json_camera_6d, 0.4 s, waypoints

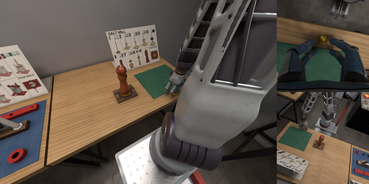R 226 -10 609, 0 66 76, -76 49 -42, 37, tips 19 -26 146, 18 26 146, -18 26 147, -18 -26 146. Camera 483, 0 -65 -76
{"arm": {"position": [0.226, -0.010, 0.609], "rotation": [0.647, 0.574, -0.502, -0.763, 0.491, -0.422], "gripper": 0.037, "thumb": [0.019, -0.026, 0.146], "index": [0.018, 0.026, 0.146], "middle": [-0.018, 0.026, 0.147], "ring": [-0.018, -0.026, 0.146]}}

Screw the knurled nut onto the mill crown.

{"arm": {"position": [0.225, -0.001, 0.618], "rotation": [0.647, 0.574, -0.502, -0.763, 0.491, -0.422], "gripper": 0.036, "thumb": [0.019, -0.026, 0.146], "index": [0.018, 0.026, 0.147], "middle": [-0.018, 0.026, 0.147], "ring": [-0.018, -0.026, 0.147]}}
